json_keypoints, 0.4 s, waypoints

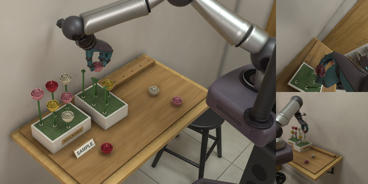R 492 376 1001, 0 0 -100, 19 -98 0, 35, tips 15 21 124, 24 71 125, 6 71 125, -10 43 56, -22 42 51. Base. Camera -476 985 1848, 58 -49 -65, -59 -80 7
{"arm": {"points": [492.2, 376.2, 1120.9, 486.5, 402.7, 1000.9, 496.8, 349.0, 1001.0], "thumb": [15.0, 21.5, 124.3], "index": [23.7, 71.3, 125.5], "middle": [6.4, 71.0, 125.3], "ring": [-10.0, 43.3, 55.7], "little": [-21.9, 42.0, 50.6]}, "base": [0.0, 0.0, 0.000]}

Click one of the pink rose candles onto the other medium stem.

{"arm": {"points": [492.2, 382.2, 1115.0, 488.1, 402.0, 995.0, 495.3, 362.5, 995.0], "thumb": [16.1, 36.4, 121.3], "index": [22.7, 63.3, 123.9], "middle": [6.3, 64.8, 123.4], "ring": [-10.3, 42.7, 55.9], "little": [-21.4, 41.6, 50.9]}}
